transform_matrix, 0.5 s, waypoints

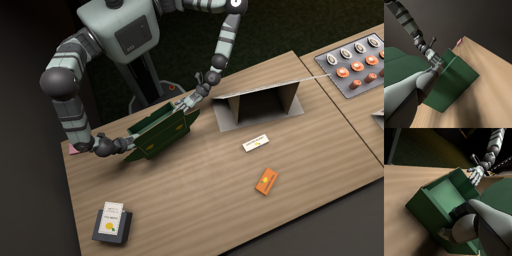R 416 -265 835, -1 -3 -100, 5 100 -3, 5, tips 11 29 104, 16 46 104, 3 47 104, -10 47 102. L 420 16 825, 0 -34 -94, -1 94 -34, 25, tips 47 -87 62, 22 -121 81, 4 -129 86, -14 -122 82. Base. Camera 818 -199 1732, -32 18 -93, 63 78 -6
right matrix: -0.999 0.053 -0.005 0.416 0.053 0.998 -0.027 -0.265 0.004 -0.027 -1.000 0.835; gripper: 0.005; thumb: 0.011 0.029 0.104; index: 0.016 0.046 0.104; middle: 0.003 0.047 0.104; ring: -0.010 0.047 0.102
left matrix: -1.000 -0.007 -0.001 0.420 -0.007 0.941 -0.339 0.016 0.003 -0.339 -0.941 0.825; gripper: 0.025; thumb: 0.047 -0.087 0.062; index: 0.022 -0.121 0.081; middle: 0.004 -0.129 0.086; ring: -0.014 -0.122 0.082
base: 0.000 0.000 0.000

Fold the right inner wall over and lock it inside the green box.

right matrix: -0.999 0.053 -0.005 0.416 0.054 0.998 -0.027 -0.265 0.004 -0.027 -1.000 0.834; gripper: 0.000; thumb: 0.013 0.045 0.099; index: 0.016 0.034 0.098; middle: 0.003 0.044 0.102; ring: -0.010 0.044 0.101
left matrix: -1.000 -0.008 -0.001 0.419 -0.007 0.941 -0.339 0.018 0.004 -0.339 -0.941 0.812; index: 0.022 -0.120 0.081
